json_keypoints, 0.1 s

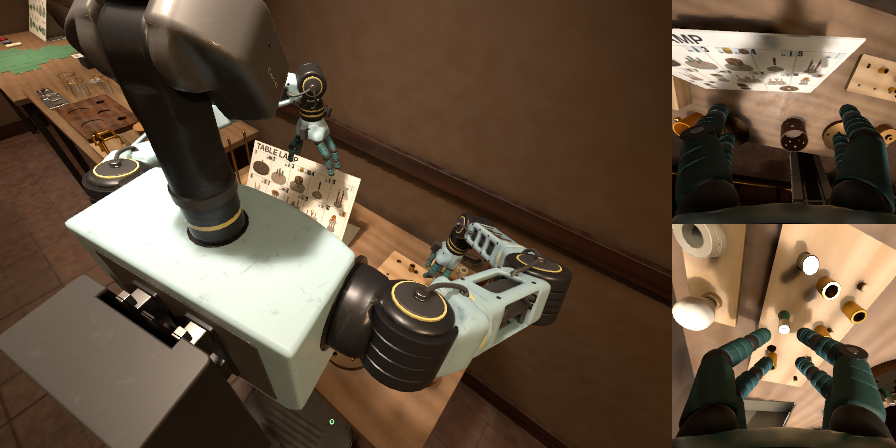R 532 -252 74, -3 21 -98, -99 -13 0, 26, tips 19 -21 131, 19 21 131, -19 21 131, -19 -21 131. L 515 158 348, 0 0 -100, 0 -100 0, 112, tips 19 66 131, 19 -66 131, -19 -66 131, -19 66 131. Base. Camera -101 -233 857, 61 31 -72, 48 -88 2
{"right": {"points": [535.6, -276.3, 191.4, 555.0, -248.5, 74.0, 509.5, -254.5, 74.0], "thumb": [18.6, -21.1, 130.9], "index": [18.6, 21.1, 131.2], "middle": [-18.6, 20.8, 130.9], "ring": [-18.6, -21.1, 131.3]}, "left": {"points": [515.3, 158.4, 467.8, 515.1, 92.6, 347.7, 515.1, 224.3, 347.8], "thumb": [18.6, 66.1, 131.0], "index": [18.6, -66.1, 131.0], "middle": [-18.6, -66.1, 131.0], "ring": [-18.6, 66.2, 131.0]}, "base": [0.0, 0.0, 0.000]}

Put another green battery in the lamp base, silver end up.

{"right": {"points": [536.3, -275.7, 172.9, 556.0, -248.0, 55.5, 510.5, -254.1, 55.4], "thumb": [18.6, -20.9, 130.8], "index": [18.6, 21.2, 131.1], "middle": [-18.6, 20.0, 131.0], "ring": [-18.6, -21.2, 131.3]}, "left": {"points": [515.5, 158.4, 467.7, 515.2, 92.5, 347.7, 515.4, 224.2, 347.7]}, "base": [-0.1, 0.1, 0.000]}
